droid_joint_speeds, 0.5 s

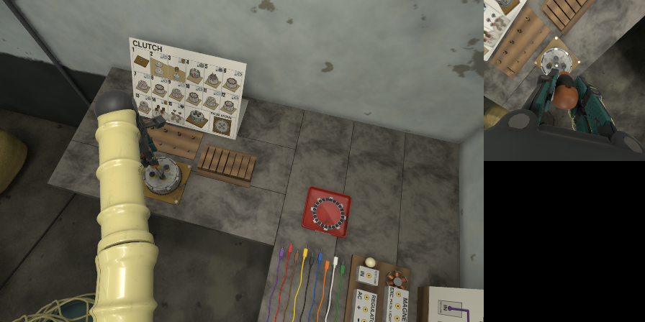R joints 139 31 47 91 -49 -81 -86, 770 -180 270, -1 -1 -100, -80 -60 1, 31. Torso joints 480. Base. Camera 543 -581 1071, 37 17 -91, 41 -91 0

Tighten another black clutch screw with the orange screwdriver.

[0.19, -0.21, -0.41, -0.02, 0.37, 0.21, 1.89, 1.00, 0.001, 0.000, 0.000, 0.000]
